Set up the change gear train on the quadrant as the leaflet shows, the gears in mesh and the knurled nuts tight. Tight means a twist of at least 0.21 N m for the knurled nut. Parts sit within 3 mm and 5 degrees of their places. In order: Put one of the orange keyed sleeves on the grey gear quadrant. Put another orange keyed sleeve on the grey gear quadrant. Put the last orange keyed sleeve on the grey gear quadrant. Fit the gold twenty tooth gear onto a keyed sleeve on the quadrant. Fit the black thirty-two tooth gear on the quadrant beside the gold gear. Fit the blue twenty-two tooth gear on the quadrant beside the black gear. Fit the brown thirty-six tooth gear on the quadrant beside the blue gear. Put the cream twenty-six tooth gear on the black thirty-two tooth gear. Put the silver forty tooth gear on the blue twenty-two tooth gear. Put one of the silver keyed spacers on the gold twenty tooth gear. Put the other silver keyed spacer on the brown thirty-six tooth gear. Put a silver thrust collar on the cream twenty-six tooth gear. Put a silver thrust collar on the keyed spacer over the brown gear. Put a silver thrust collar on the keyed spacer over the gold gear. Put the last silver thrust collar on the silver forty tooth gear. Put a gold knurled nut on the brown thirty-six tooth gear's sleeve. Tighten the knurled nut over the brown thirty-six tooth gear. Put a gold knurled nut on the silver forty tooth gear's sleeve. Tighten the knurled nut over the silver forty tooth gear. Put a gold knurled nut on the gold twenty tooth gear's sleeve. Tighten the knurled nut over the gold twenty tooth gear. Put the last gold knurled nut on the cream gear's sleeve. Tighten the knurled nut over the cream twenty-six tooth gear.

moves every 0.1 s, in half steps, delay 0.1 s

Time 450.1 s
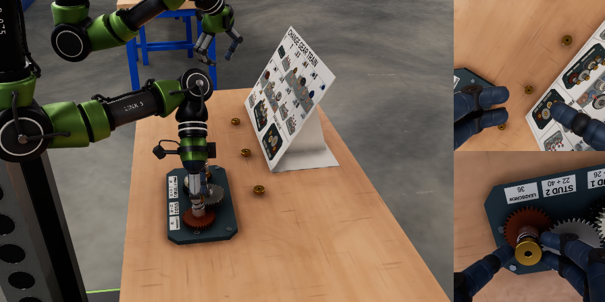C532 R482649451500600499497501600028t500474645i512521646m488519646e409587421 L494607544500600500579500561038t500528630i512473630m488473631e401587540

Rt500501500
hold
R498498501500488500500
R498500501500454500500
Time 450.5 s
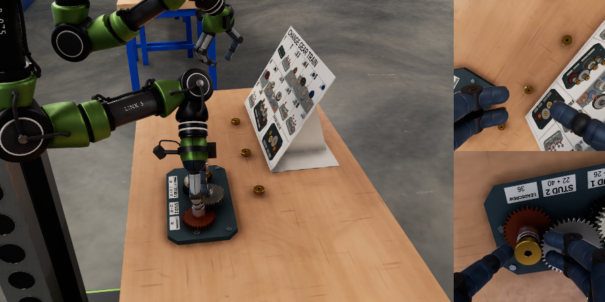C532 R482649451500600499496501600032t500475645i512524646m488524647e409587421 L494608544499600500579500561038t500528630i512473630m488473631e401587540

R497500499500418500500
R499500498500392500500
R498498496500382500500
R499498498499378498500
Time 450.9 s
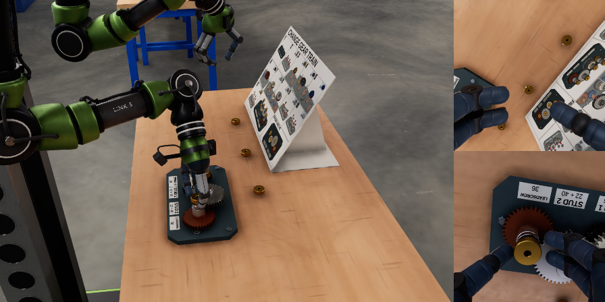C532 R482649451500600500456500590032t500475645i512524646m488524647e405586418 L494607544499600500579500561038t500528630i512473630m488473631e401587540

R499498498501376497500
R497498499501374497500
R497498499501376497500
R497498499501380497500
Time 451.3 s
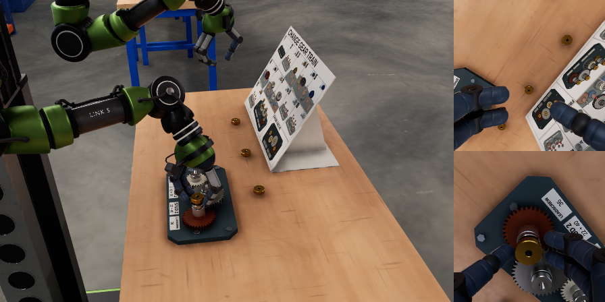C532 R482649451499600500409499542032t500475645i512524646m488524647e396583412 L494607543499600500579500561038t500528630i512473630m488473631e401587540

R498496501503390496500
R502496499503420496500
R503496501503454496500
hold
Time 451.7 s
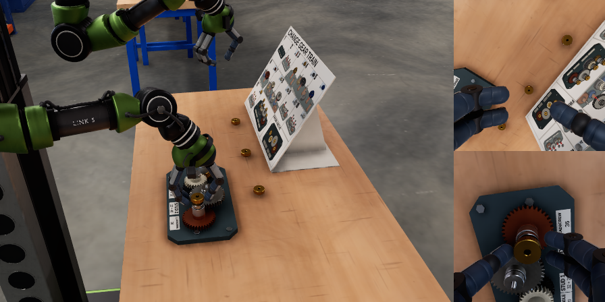C532 R481649451499600500401499488032t500475645i512524646m488524647e387580413 L494607543500600500579500561038t500528630i512473630m488473631e401587540

hold
hold
hold
Rt500503500i500497500m500497500
Rt500505500i500496500m500495500
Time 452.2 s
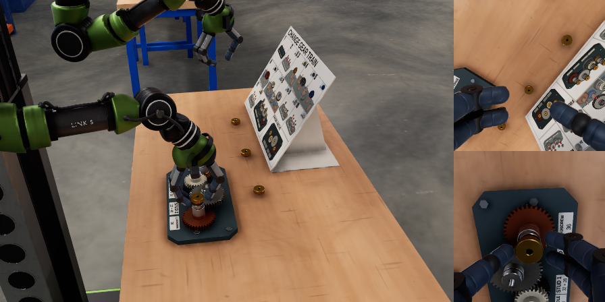C532 R482649451500600500402500483032t500475645i512524646m488524647e386580414 L494607544499600500579500561038t500528630i512473630m488473631e401587540

Rt500505500i500496500
Rt500505500i500496500m500495500
Rt500499500i500496500m500495500
Rt500499500i500496500m500495500
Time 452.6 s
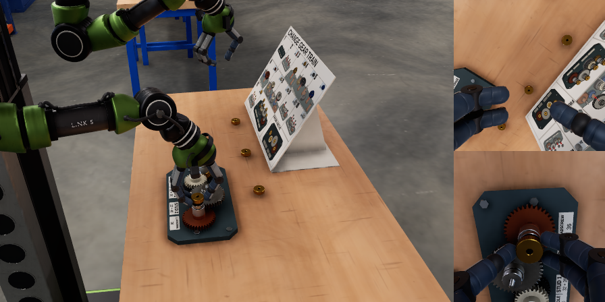C532 R482649451500600500401500483023t500479646i512520646m488519647e386580414 L494607544499600500579500561038t500528630i512473630m488473631e401587540

R497500499500504500500i500501500m500495500
R497500499500528500500t500502500i500499500m500499500
R498500501500558500500t500507498i500497499m500497499
R500500500500584500500t500511496i500493498m500495498
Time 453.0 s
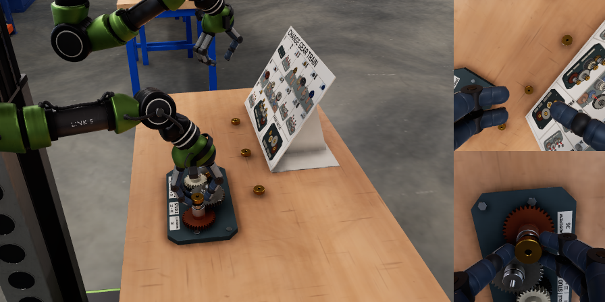C532 R481649451500600500401500490023t500478646i512519646m488516647e386580414 L494607544500600500579500561038t500528630i512473630m488473631e401587540

R500498500499598498500t500507498i500496499m500497499
R499498498499604498500t500508498i500496499m500497499
R499498498497606499500t500509497i500495498m500496498
R499498498497606499500i500494498m500495498
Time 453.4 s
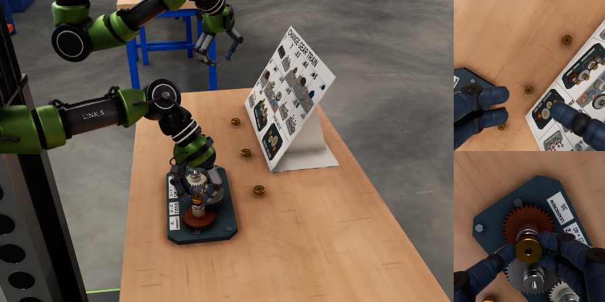C532 R482649451500600501408499540020t500479645i512517646m488515646e392582411 L494608544499600500579500561038t500528630i512473630m488473631e401587540

R497498499497604499500
R497498499497604499500t500510497m500494498
R497498499498604501500i500493498
R496498500500604500500t500512495i500492497m500493497
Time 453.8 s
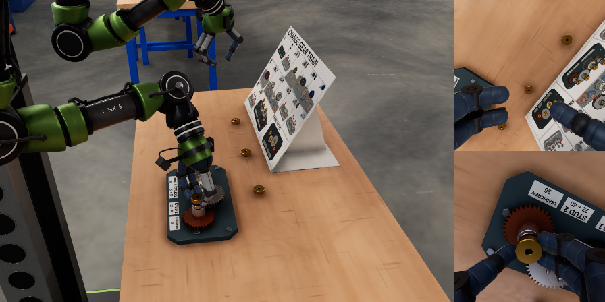C532 R482649451500600500445500583019t500479645i512517646m488514646e401584415 L494608544499600500579500561038t500528630i512473630m488473631e401587540

R496498500498602501500i500491497
R494498501498576501500
hold
Rt500512496
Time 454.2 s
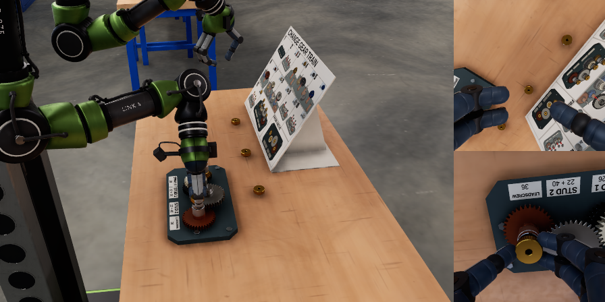C532 R482649451501600500492501600019t500480645i512517646m488514646e408586421 L494608543499600500579500561038t500528630i512473630m488473631e401587540

hold
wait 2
Rt500510497i500494498m500494498
Rt500504499i500498499m500498499
Rt500499500i500501500m500501500
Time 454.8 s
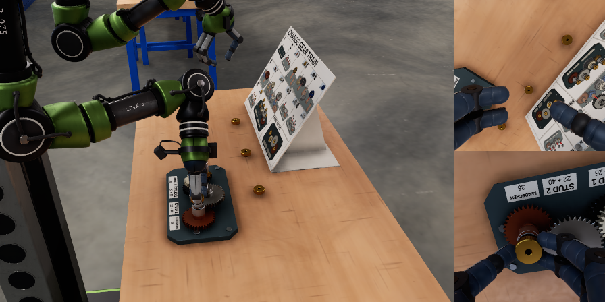C532 R482649451500600499497501600020t500479645i512517646m488514646e409587422 L494608543499600500579500561038t500528630i512473630m488473631e401587540

Rt500498500i500502500m500502500
Rt500497500i500503500m500503500
Rt500497500i500504500m500504500
hold
hold
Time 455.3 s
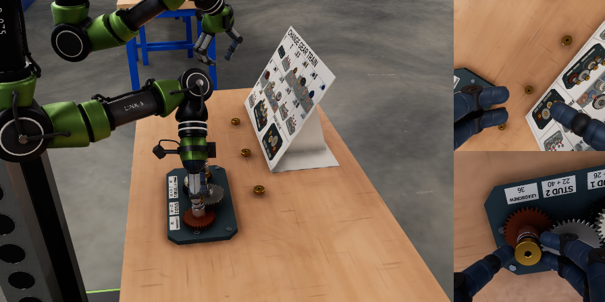C532 R481649451500600499496501600027t500475645i512520646m488518646e409587421 L494607544500600500579500561038t500528630i512473630m488473631e401587540

R500498500500496500500t500501500i500503500m500505500
R500500500500466500500t500501500
R498500501502430499500t500501500
R497500499502400499500t500499500
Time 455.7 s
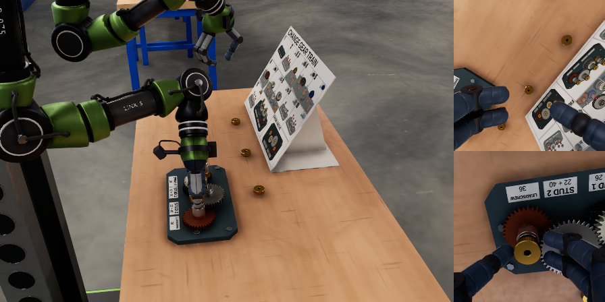C532 R482649451500600499488501599030t500475645i512523646m488523646e409587421 L494608544499600500579500561038t500528630i512473630m488473631e401587540

R497498499500384500500
R498498496499378498500
R499498498499374498500i500501501m500501501
R499498498501374497500
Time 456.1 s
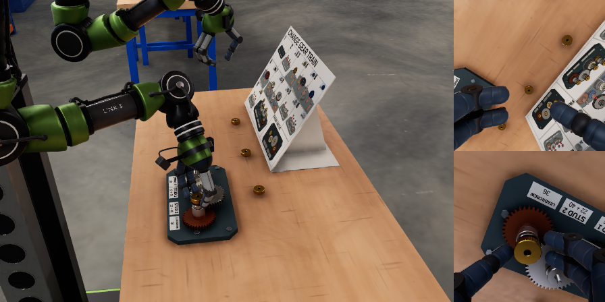C532 R482649451499600500432500574032t500474645i512524646m488524646e401585415 L494607544499600500579500561038t500528630i512473630m488473631e401587540

R499496498501376497500
R497498499502380499500
R499498498501384497500
R502498499503410496500
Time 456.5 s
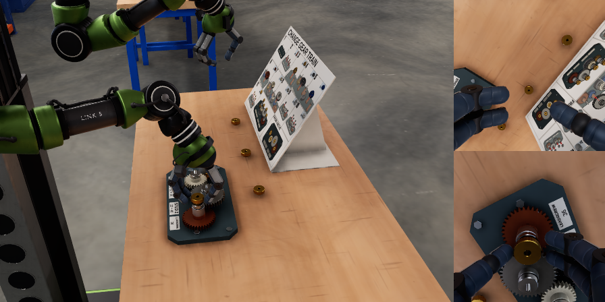C532 R481649451498600499401498515033t500474645i512525647m488525647e392581412 L494607543499600500579500561038t500528630i512473630m488473631e401587540

R504496498502444495500
hold
hold
hold
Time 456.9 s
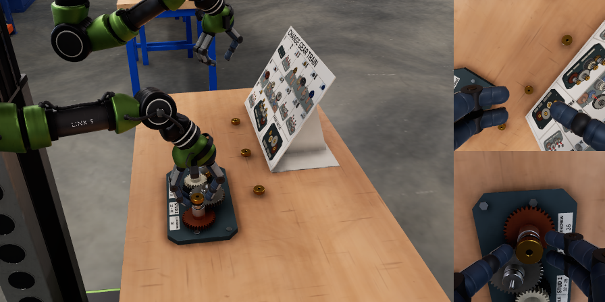C532 R482649451500600500401500483033t500474645i512525647m488525647e386580414 L494607544500600500579500561038t500528630i512473630m488473631e401587540

hold
Ri500498500m500499500
Rt500505500i500494500m500494500
hold
Ri500494500m500494500
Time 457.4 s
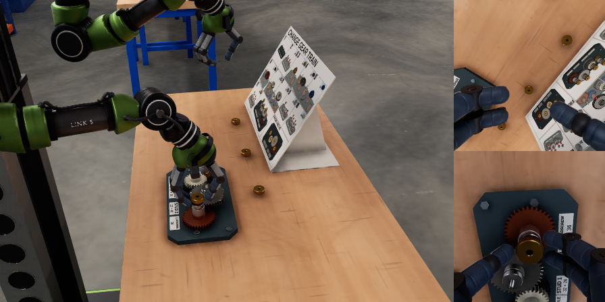C532 R482649451500600500401500483028t500476645i512522647m488522647e386580414 L494607544500600500579500561038t500528630i512473630m488473631e401587540

Rt500505500i500494500m500494500
Rt500499500i500494500m500494500
Rt500501500i500498500m500499500
R498500501500520500500t500505498i500495498m500496498
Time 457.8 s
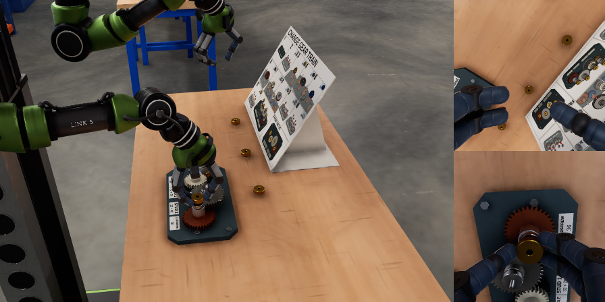C532 R482649451500600500401500483022t500478646i512517648m488517647e386580414 L494607544500600500579500561038t500528630i512473630m488473631e401587540

R498500501500550500500t500512496i500493497m500493497
R501500502500578500500t500514495i500490496m500490496
R501500502500594500500
R498500501499602498500
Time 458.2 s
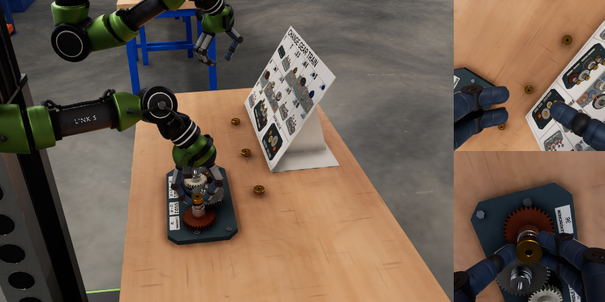C532 R482649451499600500400500509019t500480645i512516647m488516646e388580412 L494607543499600500579500561038t500528630i512473630m488473631e401587540

R498500501499606498500
R498498501499606498500
R499498503499606498500
R499498503499606498500
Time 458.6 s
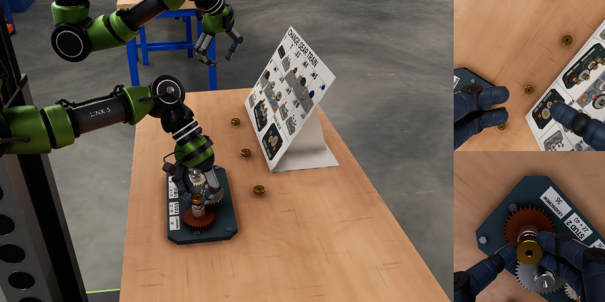C532 R482649451500600500420500561019t500480645i512516647m488516646e396583412 L494607543500600500579500561038t500528630i512473630m488473631e401587540

R499498503497606499500
R499498503498606501500
R499498503498606501500
R499498503498586501500
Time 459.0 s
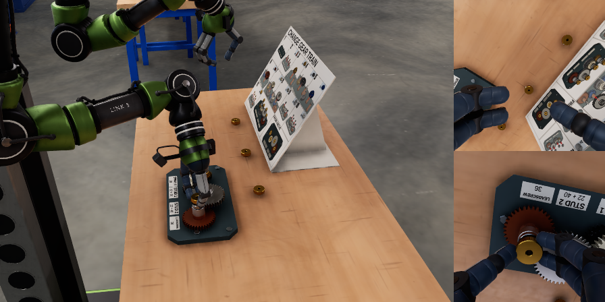C532 R482649451501600500466500594019t500480645i512516647m488516646e404585417 L494607543500600500579500561038t500528630i512473630m488473631e401587540

R497498504498554501500
hold
hold
hold
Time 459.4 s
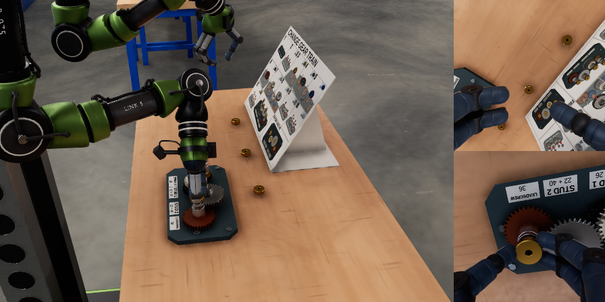C532 R482649451500600499495501600019t500480645i512515646m488515646e409587421 L494607543499600500579500561038t500528630i512473630m488473631e401587540

hold
Ri500492497m500493498
Rt500506498i500496499m500496499
Rt500499500i500501500m500501500
R498498501t500498500i500502500m500502500
Rt500498500i500503500m500503500
